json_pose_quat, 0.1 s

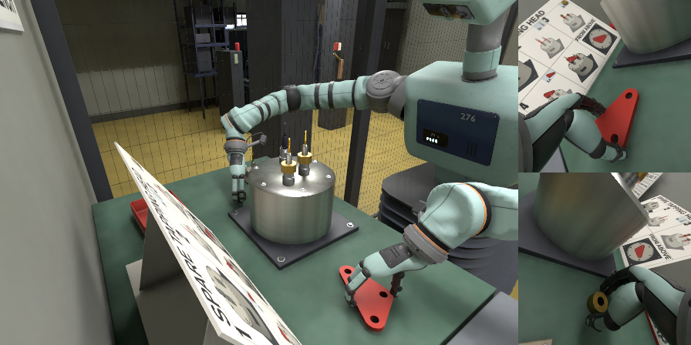R 591 -265 19, 0 0 -100, 50 87 0, 45, tips 12 11 104, 18 68 106, 3 68 105. L 527 160 16, -1 -3 -100, -94 34 0, 64, tips 13 -3 105, 18 -79 105, 4 -79 106. Base. Camera 848 386 429, -39 -81 -44, -89 45 -3
{"right": {"position": [0.591, -0.265, 0.019], "rotation": [0.001, -0.257, -0.966, -0.001], "gripper": 0.045, "thumb": [0.012, 0.011, 0.104], "index": [0.018, 0.068, 0.106], "middle": [0.003, 0.068, 0.105]}, "left": {"position": [0.527, 0.160, 0.016], "rotation": [0.011, 0.573, -0.820, 0.009], "gripper": 0.064, "thumb": [0.013, -0.003, 0.105], "index": [0.018, -0.079, 0.105], "middle": [0.004, -0.079, 0.106]}, "base": [0.000, 0.000, 0.000]}

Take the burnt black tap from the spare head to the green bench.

{"right": {"position": [0.591, -0.265, 0.044], "index": [0.018, 0.069, 0.106], "middle": [0.003, 0.067, 0.105]}, "left": {"position": [0.527, 0.160, 0.017], "rotation": [0.012, 0.573, -0.820, 0.010], "gripper": 0.048, "thumb": [0.014, -0.036, 0.100], "index": [0.017, -0.057, 0.105], "middle": [0.004, -0.068, 0.105]}}
